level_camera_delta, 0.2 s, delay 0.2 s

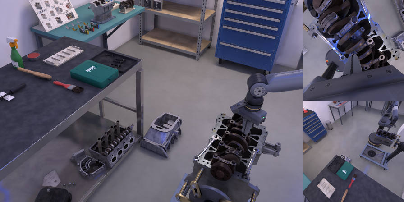R 403 822 916, 1 100 1, -62 0 78, 4. Base. Camera 1864, 1 60 80, 100 -2 0

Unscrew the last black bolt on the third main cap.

R500504500500567500503 B500500500
